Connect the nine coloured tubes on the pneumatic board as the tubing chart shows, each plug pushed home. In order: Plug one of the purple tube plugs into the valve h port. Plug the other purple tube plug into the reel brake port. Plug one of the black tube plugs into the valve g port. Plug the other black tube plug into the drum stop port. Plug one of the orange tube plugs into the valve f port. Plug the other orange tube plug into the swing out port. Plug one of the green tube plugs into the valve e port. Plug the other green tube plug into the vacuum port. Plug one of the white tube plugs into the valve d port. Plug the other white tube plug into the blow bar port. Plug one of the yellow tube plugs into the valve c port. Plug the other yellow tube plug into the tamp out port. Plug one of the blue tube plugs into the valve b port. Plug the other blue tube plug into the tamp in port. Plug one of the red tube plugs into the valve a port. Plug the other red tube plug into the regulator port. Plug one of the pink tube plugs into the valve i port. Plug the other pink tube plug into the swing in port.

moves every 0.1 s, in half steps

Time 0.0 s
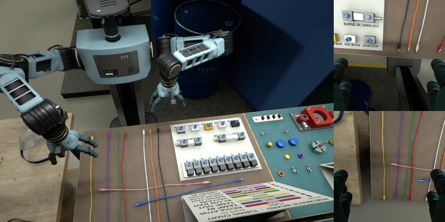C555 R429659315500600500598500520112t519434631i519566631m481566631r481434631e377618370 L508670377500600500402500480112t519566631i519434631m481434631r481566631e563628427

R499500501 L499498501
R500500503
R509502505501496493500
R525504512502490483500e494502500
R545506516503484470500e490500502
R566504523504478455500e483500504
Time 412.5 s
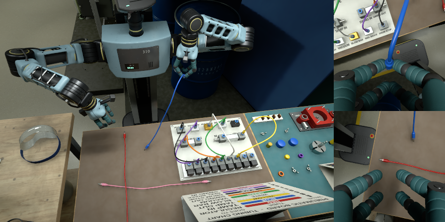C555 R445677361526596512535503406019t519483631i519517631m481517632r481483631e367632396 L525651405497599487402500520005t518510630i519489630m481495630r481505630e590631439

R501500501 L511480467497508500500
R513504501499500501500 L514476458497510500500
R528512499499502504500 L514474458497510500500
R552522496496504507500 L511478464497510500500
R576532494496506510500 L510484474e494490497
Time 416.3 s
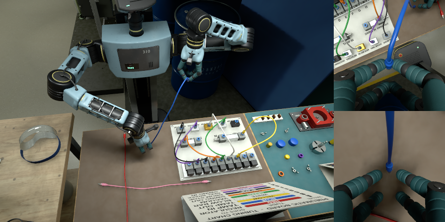C555 R481719351511599506547500412019t519483631i519517631m481517632r481483631e407641375 L529645395496599485404500528005t519510630i519489630m481495630r481505630e588630436

R506552505496500504500
R502542504
R502526504
R499512504500500500500
hold
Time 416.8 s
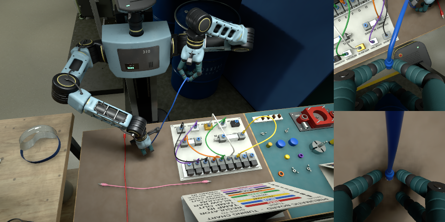C555 R482726351510599505547500412019t519483631i519517631m481517632r481483631e410644375 L529645395496599485404500528005t519510630i519489630m481495630r481505630e588630436

Rt500504500i500495500m500494499r500506500
hold
Rt500504500i500495500m500494500r500506500
Rt500504500i500495500m500495500r500506500
Rt500504500i500497500m500495500r500506500
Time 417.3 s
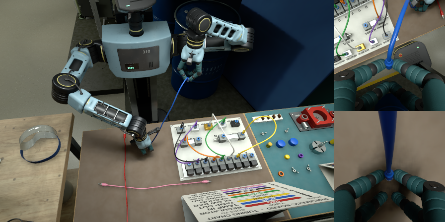C555 R482726351510599505547500412009t519487631i519513632m481510631r481490631e410644375 L529646395496599485404500528005t519510630i519489630m481495630r481505630e588630436

Rt500499500i500500499m500495500r500506500
Ri500500499m500495500
Rt500510496i500484493m500488494r500513493
Rt500520491i500471485m500476485r500525484
Rt500525486i500464476m500467475r500533474
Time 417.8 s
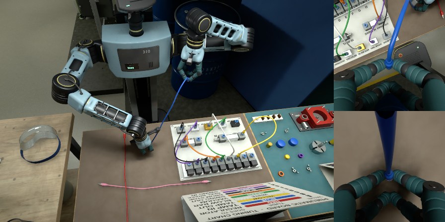C555 R482726351510599505547500412006t519489631i519511631m481505630r481495630e409644375 L529646395496599485404500528005t519510630i519489630m481495630r481505630e588630436

Rm500468476
Rr500531476
Rt500523487
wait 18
Lt499477487i501533478
Li501533478
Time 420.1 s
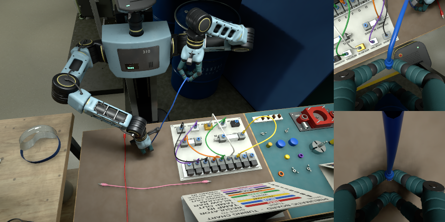C555 R482726351510599505547500412005t519490630i519511631m481505630r481496630e410644375 L529645395496599485404500528005t519510630i519489630m481495630r481505630e588630436

Li501533478
Li501533478
Li501533478
Li501533478
hold
R499494501
R499482501
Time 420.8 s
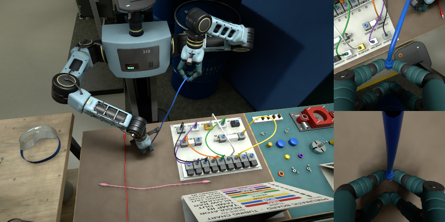C555 R482725351510599505547500412005t519490630i519511631m481505630r481496630e410644375 L529646395496599485404500528005t518510630i519489630m481495630r481505630e588630436

R497460500e496478504 L497500497
R496432499500502497500e490466507 L496502483494498500500
R493408496500504494500 L495506458487496502500
R488394486504510487500 L493512425478492504500
R479388475505518480500 L488518397471490506500
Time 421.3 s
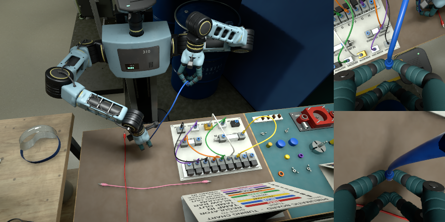C555 R481710350514599505544498410005t519490630i519511631m481505630r481496630e406638376 L529647388495597478403501525005t518510630i519489630m481495630r481505630e588630435

R470388464507526471500 L486524376465488506500
R464390459507530466500e425484523 L486524365462486506500e489512468
R463390458508532461500e425488526 L485524359461486507500e487512467
R464390456507534460500t500522488i500464475e430492526 L487526358459486506500e486512465
R464390456507534460500e436496525 L488526356458486507500
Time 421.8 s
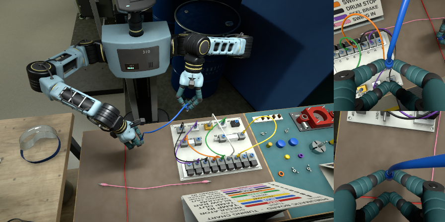C555 R476688341539592504523495403005t519489630i519511631m481505630r481496630e391635380 L526652359494589455401501515005t518510630i519489630m481495630r481505630e585633428

R465390455507534460500e443500524 L488526359458486507500
R467390456508534459500e447502525 L488524362459486506500
R467392456508534459500e456502522 L490522377462488506500
R470396459508532461500e464498521 L492518403469490504500
R473406464507528466500e471502517 L494512432478494504500
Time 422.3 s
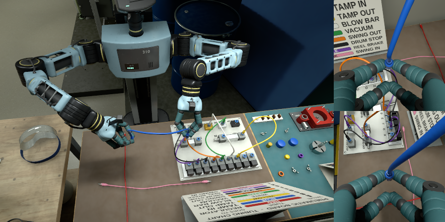C555 R470666332563578497498497400005t519489630i519511631m481505630r481496630e381634385 L525656334496576435400500507005t518510630i519489630m481495630r481505630e581636420

R479424473506522473500e481500512 L497506465
R486446482502516480500 L498502485
R493470490
R497486497 L500500500497500500500
hold
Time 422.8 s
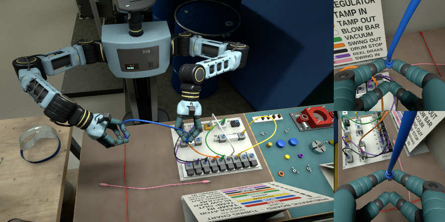C555 R467657328570571492489500401005t519489630i519511631m481505630r481496630e377634387 L524657330496573432400500506005t518510630i519489630m481495630r481505630e580637419

hold
L500498503
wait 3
R502500504 L502498504
hold
hold
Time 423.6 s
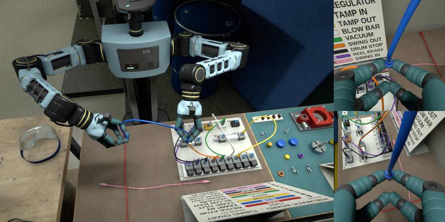C555 R468657328570571492489500401005t519489630i519511631m481505630r481496630e377634387 L525657330496573432400500506005t518510630i519489630m481495630r481505630e580637419

hold
R500498503
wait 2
B500504500
B498513500
L502498504t501477487i499533479 B497525500
B495536500
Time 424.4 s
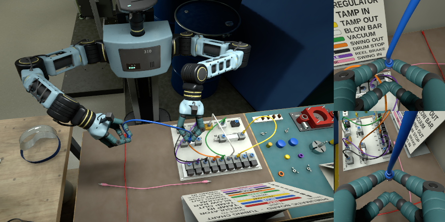C555 R471658329571570492489500401005t519489630i519511631m481505630r481496630e382634389 L528657331496573432400500506005t518510630i519489630m481495630r481505630e585637421

B494545499
B493553499
B493560499
B492565500
B492567500
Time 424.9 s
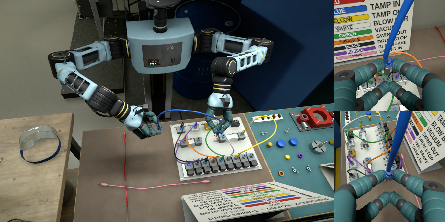C555 R499657338570571492489500401005t519489630i519511631m481505630r481496630e409634397 L556657340496573432400500506005t519510630i519489630m481495630r481505630e612637428

B491567500
B491566499
B492562499
B493556499
B494549500
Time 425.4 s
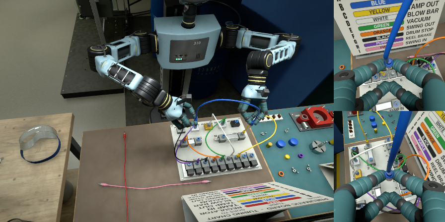C555 R532657347570571492489500401005t519489630i519511631m481505630r481496630e441634407 L588657349495573432400500506005t519510630i519489630m481495630r481505630e644637437

B495540500
B496529500
B498518500
hold
hold
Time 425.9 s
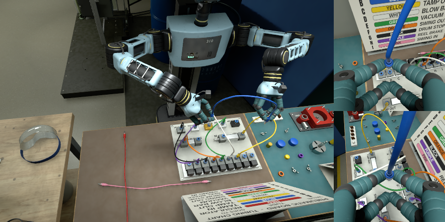C555 R545657351570571492489500401005t519489630i519511631m481505630r481496630e454634410 L602657353495573432400500506005t519510630i519489630m481495630r481505630e657637441

hold
hold
hold
hold
hold
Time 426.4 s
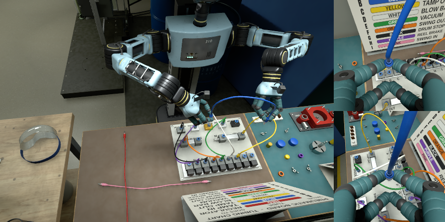C555 R544657351570571492489500401005t519489630i519511631m481505630r481496630e454634410 L601657353496573432400500506005t519510630i519489630m481495630r481505630e657637441

hold
hold
R506512508500510500500 L500516503501500499500
R513526512500518500500 L501538501504500498500
R519538515500526500500 L504574498508500500500
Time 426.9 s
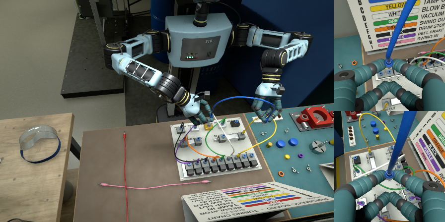C555 R545659351570571489485500401005t519489630i519511631m481505630r481496630e453634411 L601659353496574433400500506005t519510630i519489630m481495630r481505630e657637441

R519542515501528499500 L504604496511498500500
R516530512501522499500 L504630493513498498500
L502638491513498498500
Rt500522489i500463474 L500634489511500497500
L495620485
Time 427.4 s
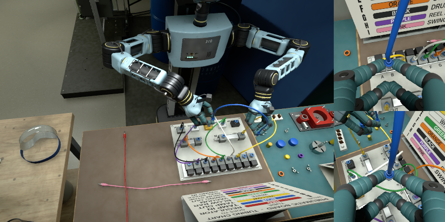C555 R548664353568571480472500404005t519489630i519511631m481505630r481496630e451634412 L601683351497579439400501505005t519510630i519489630m481495630r481505630e657646438

L492600476504500498500
L490578469e476526473
L488554459e472516471
L490536455
L491520459
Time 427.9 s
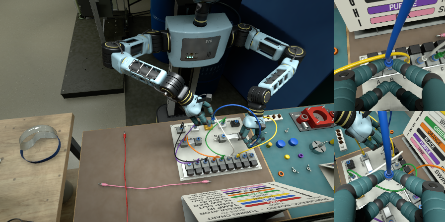C555 R548664353568571480472500404005t519489630i519510630m481505630r481496630e451634412 L600699344498581441400501505005t519510630i519489630m481495630r481505630e653651433

R500500503 L493510469
L496504483
hold
hold
hold
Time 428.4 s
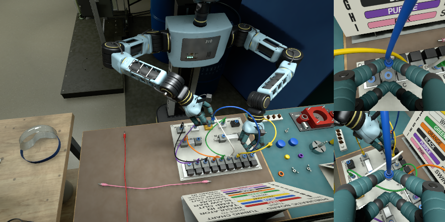C555 R548665353568571481472501404005t519489630i519510630m481505630r481496630e451634412 L599701340498580441400501505005t519510630i519489630m481495630r481505630e650652431

hold
hold
hold
hold
L503514514
L505530521501500499500
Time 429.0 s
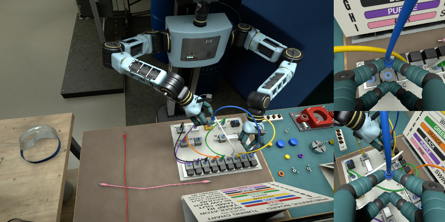C555 R548665353568571481472501404005t519489630i519510630m481505630r481496630e451634412 L599701340498580440400501505005t519510630i519489630m481495630r481505630e650652431

L505544521
R500498503 L503546514501500499500
L502542507
L500538506
L500532503
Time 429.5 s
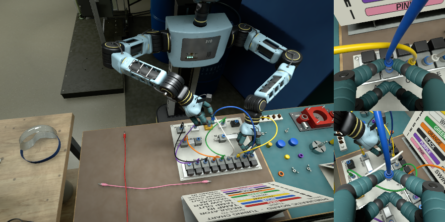C555 R548665353568571481472501404005t519489630i519510630m481505630r481496630e451634412 L599710342498581441400502506005t519510630i519489630m481495630r481505630e651655432

L500526503
L500518503
hold
hold
hold
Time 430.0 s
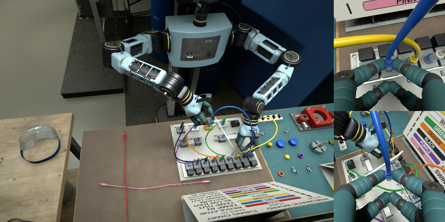C555 R547664353568571480472500404005t519489630i519510630m481505630r481496630e451634412 L599713343498581441400502506005t519510630i519489630m481495630r481505630e651657432

hold
L501504501
L501510501501500499500
L501514501
L500518500
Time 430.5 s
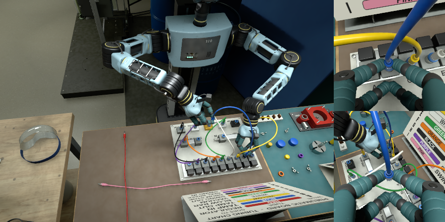C555 R547665353568571480472501404005t519489630i519510630m481505630r481496630e451634412 L599714342499581441400503506005t519510630i519489630m481495630r481505630e651657431

L501518501
L501522501
L501524501
L501528501
L503530500
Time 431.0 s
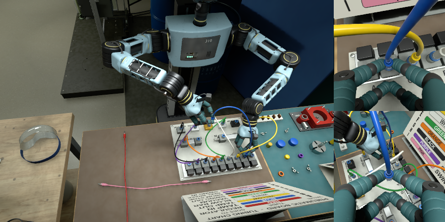C555 R547664353568570480472500404005t519489630i519510630m481505630r481496630e451634412 L599716342499580440400503506005t519509630i519488630m481495630r481505630e651658431

L501528501
L501530501
L501532499
L503498497503500500500
hold
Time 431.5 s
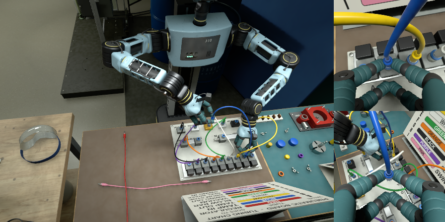C555 R547664353568570480472500404005t519489630i519510630m481505630r481496630e452634412 L599717343499579439400503506004t520508629i519488630m481495630r481505630e651659431

L503496497
hold
hold
hold
L501498499503500500500
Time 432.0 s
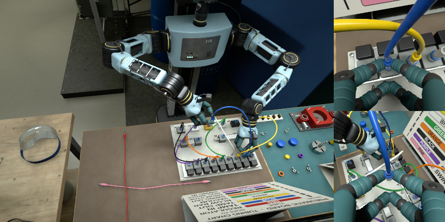C555 R547664353568571480472500404005t519489630i519510630m481505630r481496630e451634412 L599716343499580440400503506004t519508629i519488630m481495630r481505630e651659431

L501496499
hold
L501496499
hold
hold
L500498503
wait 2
